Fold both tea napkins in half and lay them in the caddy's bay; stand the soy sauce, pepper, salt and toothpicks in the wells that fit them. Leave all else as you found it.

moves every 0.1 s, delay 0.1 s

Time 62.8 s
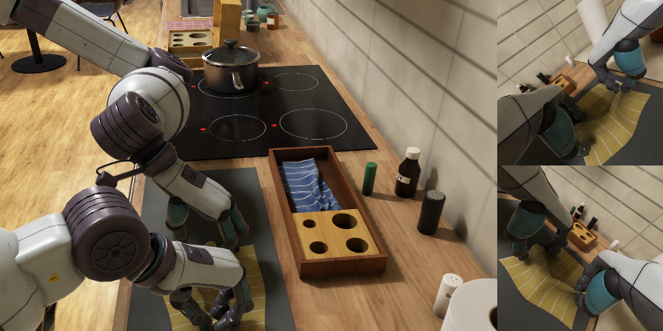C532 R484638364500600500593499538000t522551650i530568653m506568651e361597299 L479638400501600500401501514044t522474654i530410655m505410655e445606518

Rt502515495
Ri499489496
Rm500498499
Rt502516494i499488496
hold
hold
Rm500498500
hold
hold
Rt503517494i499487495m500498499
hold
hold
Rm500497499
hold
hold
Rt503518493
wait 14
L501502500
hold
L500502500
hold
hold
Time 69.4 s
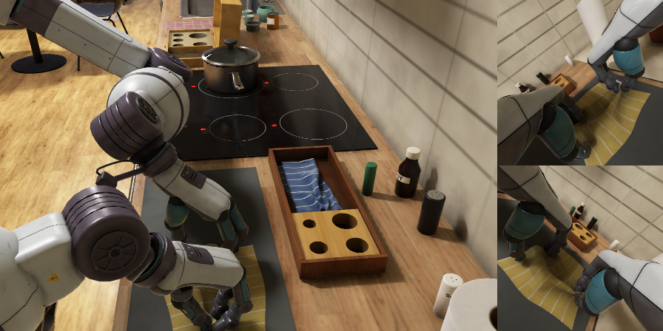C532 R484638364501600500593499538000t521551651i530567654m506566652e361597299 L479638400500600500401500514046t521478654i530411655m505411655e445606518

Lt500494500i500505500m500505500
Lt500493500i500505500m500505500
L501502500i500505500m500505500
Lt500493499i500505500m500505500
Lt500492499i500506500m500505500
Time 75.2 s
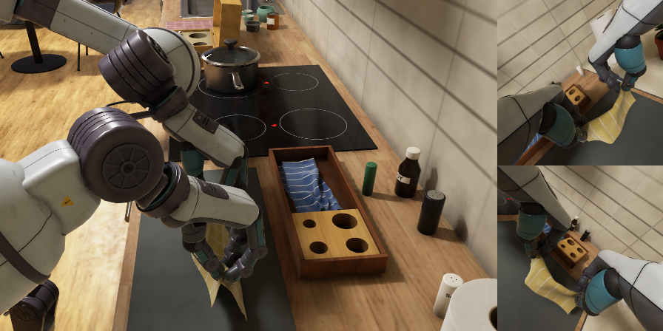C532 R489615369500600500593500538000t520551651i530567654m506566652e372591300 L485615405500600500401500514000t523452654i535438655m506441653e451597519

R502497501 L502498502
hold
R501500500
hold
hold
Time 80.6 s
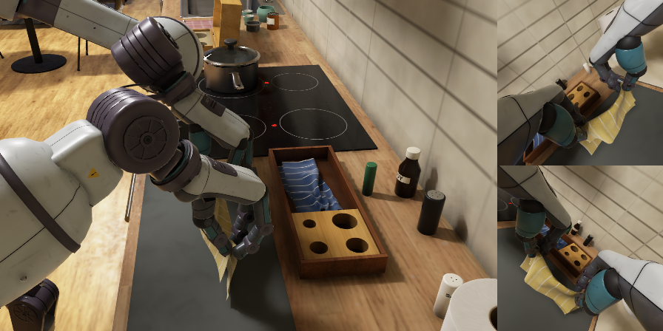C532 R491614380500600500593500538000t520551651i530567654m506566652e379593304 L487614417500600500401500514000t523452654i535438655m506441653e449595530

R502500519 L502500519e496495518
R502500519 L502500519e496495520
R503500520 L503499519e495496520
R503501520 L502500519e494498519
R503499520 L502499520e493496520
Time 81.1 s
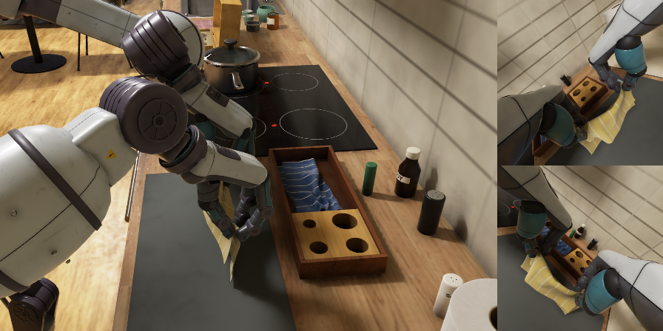C532 R492615390500600500593500538000t520551651i530567654m506566652e384595309 L488614427499600501401499514000t523452654i535438655m506441653e447593539

R503500520 L502500520
R502500520 L502500520
R502500520 L503500520
R502499520e512500509 L503499520
R502499520 L503499519
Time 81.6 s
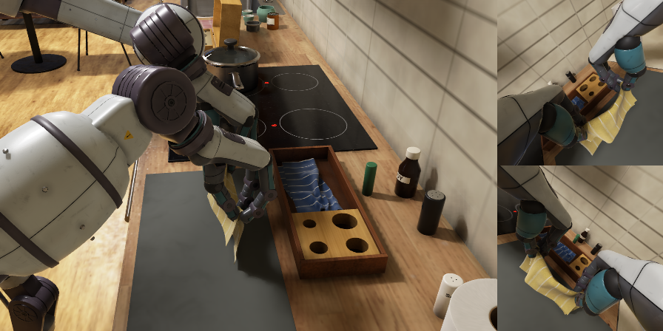C532 R494614400500600500593500538000t520551651i530567654m506566652e390597315 L489614437499600501401499514000t523452654i535438655m506441653e443592549

R502499519 L502500519
R502500518 L502500520
R503500518 L503500520
R504500518 L504499519e492492519
R506500519 L506499518e493491518
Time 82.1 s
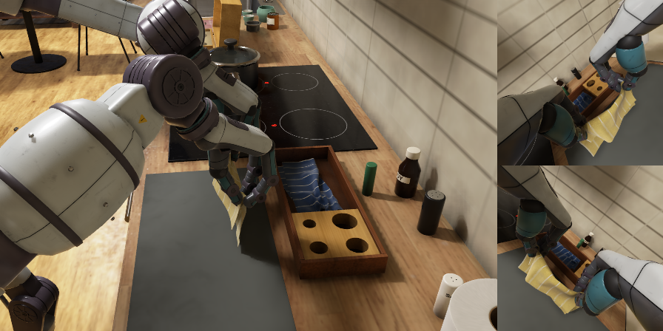C532 R495614410500600500593500538000t520551651i530567654m506566652e396598321 L490614447499600501401499514000t523452654i535438655m506441653e438590559

R508501518 L508500518
R509502518 L509502517
R510502518 L510501517
R510500517 L511500517
R510500516 L511501517
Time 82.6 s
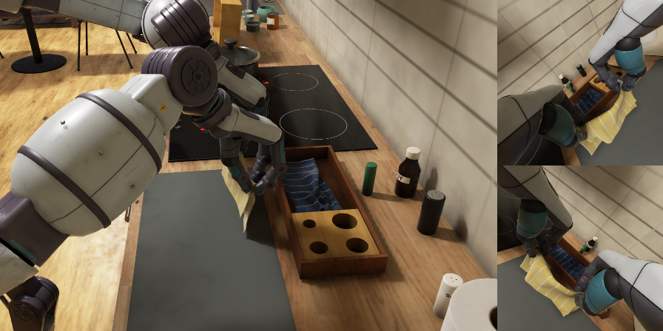C532 R499615420500600500593500538000t520551651i530567654m506566652e402599328 L495614456499600501401499514000t523452654i535438655m506441653e434586567

R511501516 L511503517
R512502516 L511503516
R513503514 L512503514500500499500
R514502512500500499500 L514503512
R515504509500500498500 L515505509500500498500
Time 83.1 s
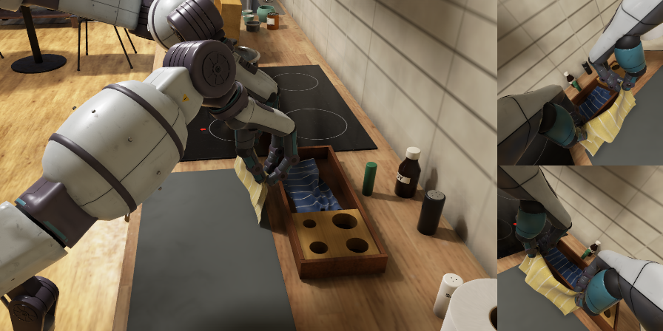C532 R506616427500600500593500538000t520551651i530567654m506566652e408599336 L501615465500600501401500514000t523452654i535438655m506441653e431584572

R516505506500500497500 L515505506500500498500e498497504
R517506504500500497500 L517506505500500497500e500498502
R518505503501500497500 L518505503500500497500
R518507502501500497500 L518507502500500497500
R519506502500501496500 L519505502500500496500
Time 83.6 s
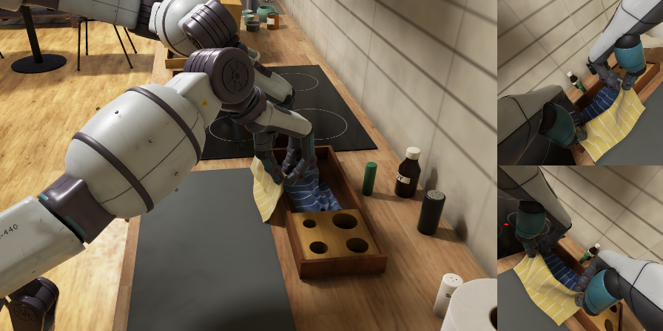C532 R514619430504600501592496538000t520551651i530567654m506566652e412599341 L510618467503600501401503514000t523452654i535438655m506441653e430583574

R518507502500500495500 L519506502500500496500
R517508503501500495500e501501504 L518507502500500495500
R516508502501500495500 L517508501501500495500
R516507501501500495500 L517508502501500495500
R517509501501500495500 L517509502500500495500
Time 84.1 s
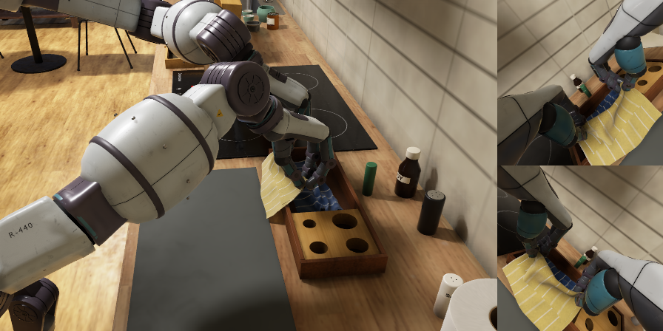C532 R524622432511599501592489538000t520551651i530567654m506566652e413600344 L520621468511599502402510514000t523452654i535438655m506441653e431585572

R518508502501500494500 L517509502500500494500
R517508504500500495500 L515508501501500495500
R515509503500500495500 L514508502501500495500
R513508501500500496500 L514507501500500496500
R511507500501500496500 L513507502500500497500e501501498
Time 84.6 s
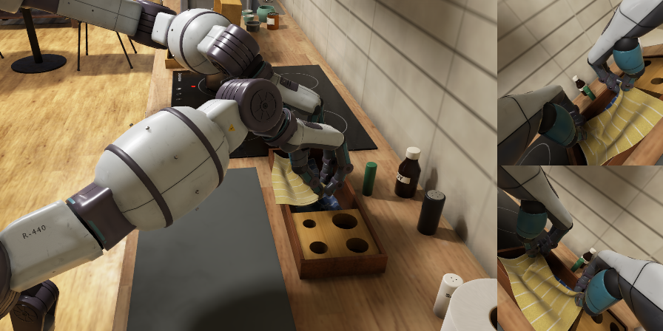C532 R533626433519598502591481538000t520551651i530567654m506566652e414602348 L528626470519598503403518514000t523452654i535438655m506441653e431588570

R511505501501500497500 L512506501500500497500e501500499
R510505501501500497500 L510505502500500497500
R509505502 L507506501500500497500
R507505501500501498500 L506504501
R506503501 L505504501500500498500
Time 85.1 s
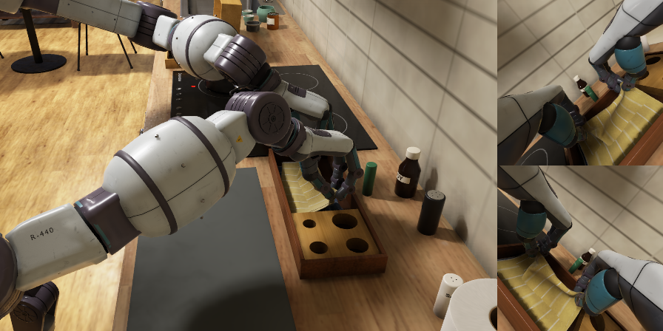C532 R538629434523597503590477537000t520551651i530567654m506566652e414603350 L534629470523597503404523514000t523452654i535438655m506441653e431589569

R505503500500500498500 L505503501
R504503500 L504503500
R502502501 L503501500
R501500501
L500500500500500499500
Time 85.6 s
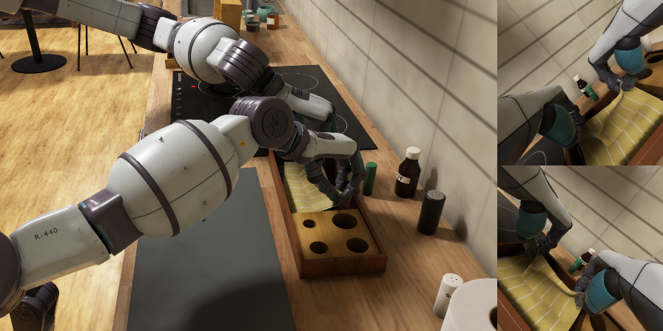C532 R541630434525597503589475537000t520551651i530567654m506566652e415604352 L536630470524597503404524514000t523452654i535438655m506441653e431590568

hold
hold
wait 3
R500500500500500499500 L500500500500500499500t501475490
R499500501500500497500t503509496i499494497m500503500 L500499499500500498500t500485493i495508496m500498499
R498500501500500496500t502493501i499508500m500512502 L499500498501500497500t499503498i496492500m500486501
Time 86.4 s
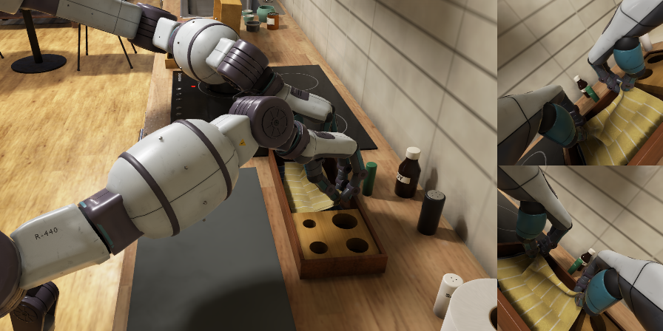C532 R541630434526597503589475537000t520551651i530567654m506566652e414604352 L536630470526597503404525514000t523452654i535438655m506441653e431590568

R498499501501500496500t501481502i500517501m500517502 L499500497501500496500t499516499i497480501m500480501
R499499501501500497500t501478503i500519501m500516502 L499500497500500496500t501518500i499477500m500476501
R499501501500500497500 L500500498500500497500t500517501i499479500m500484501
R498501501500500497500t500494500i500505500 L500500498500500497500t500507501i499491499
R498500501500500497500 L500500497501500496500t500501500i499498499
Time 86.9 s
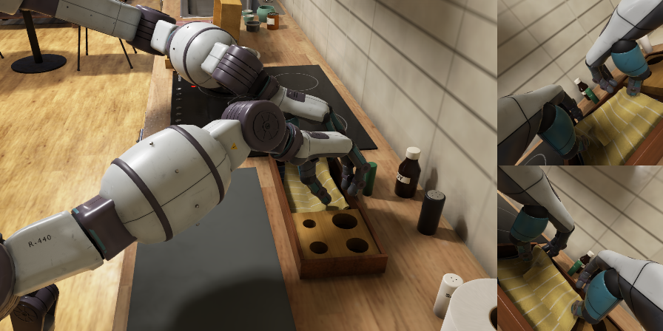C532 R540630435532595504588469537033t521531654i530585655m506585655e412606351 L536630469531595504406531515032t521469653i530416655m506417654e430591568

R499499501501500496500i500499500 L500500497501500496500
R499500501 L500500497500500497500t500499500i500501500
R498501501500500498500
R499500501
hold
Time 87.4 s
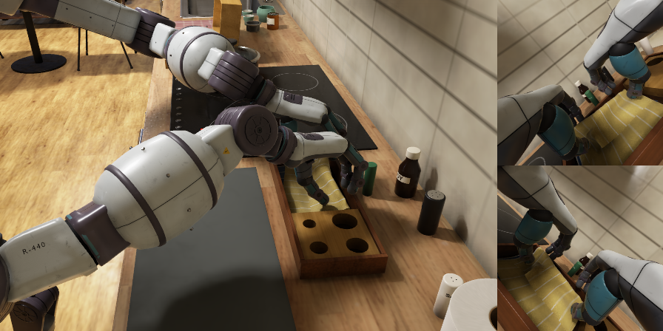C532 R540630435537593505586464537034t522531653i530585655m506586655e410609351 L536630468536593505408535515035t521470653i530414654m506414654e429593568

hold
R499502500 L499501500
R498504501500500501500 L498503499
R497505501 L498504500
R498504501 L498504500500500501500
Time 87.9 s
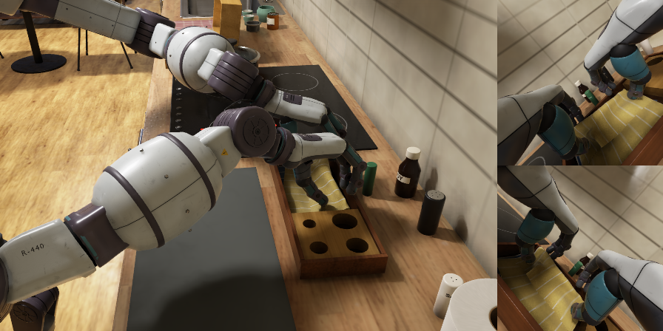C532 R539631435537593504586464537034t522531653i530585655m506586655e409609351 L536630468536593505408535515035t521470653i530415654m506414654e429593568

R498504501500500501500 L498504500
R498504501 L498504499500500501500
L499503500
hold
L500500500
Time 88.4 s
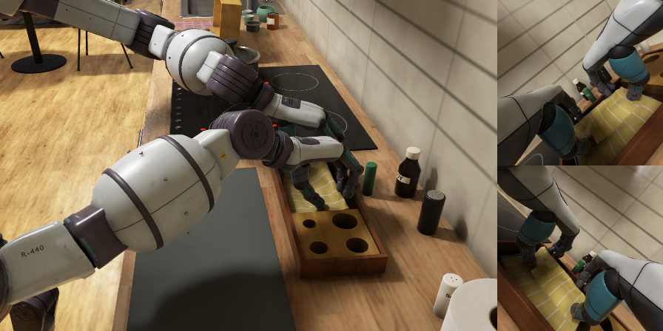C532 R538633436536593505586465537034t522531653i530585655m506586655e409610351 L535632468535594505407534515035t521470653i530415654m506414654e429594568

hold
hold
hold
hold
L500499500
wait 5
R500501500
L499501500
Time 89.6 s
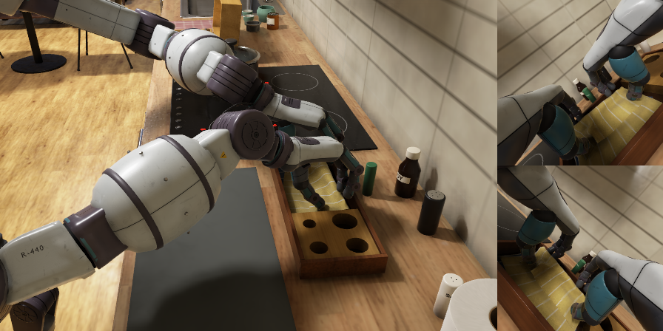C532 R538633436536593505586465537034t522531653i530585655m506586655e409610351 L535632468535594505407534515035t521470653i530415654m506414654e429594568

hold
R500501500 L500501500
hold
L500501500
hold
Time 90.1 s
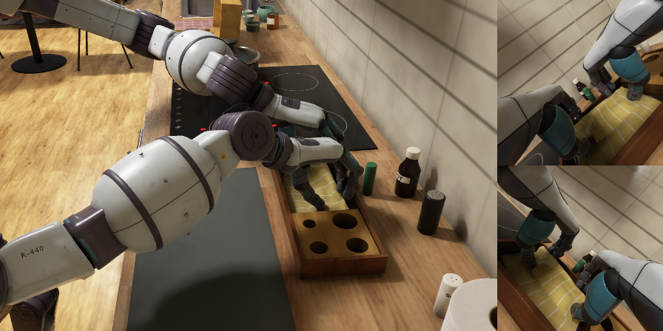C532 R538633436536593505586465537034t522531653i530585655m506586655e409610351 L535633468535594505407534515035t521470653i530415654m506414654e429594568

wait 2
R500501500
L500501500
R499501499 L500501501
R498501499500500501500 L498501501500500501500
R497501499 L497501502
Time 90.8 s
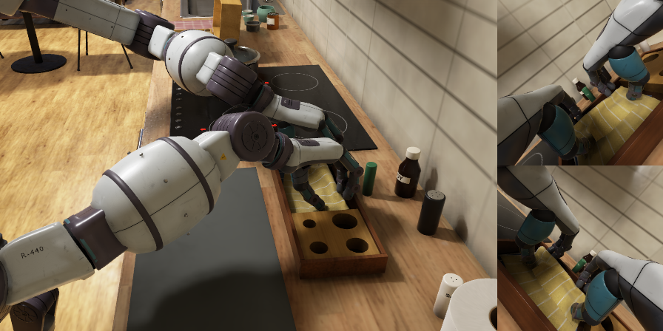C532 R538634435536593505586465537034t522531653i530585655m506586655e408610351 L534633468535594505407534515035t521470653i530415654m506414654e428594568

R497501500500500501500 L496501502500500501500
R496501499 L496501502500500501500
R496501499500500502500 L497501501500500502500
R496502499 L497502501
R497501499 L497501502500500501500
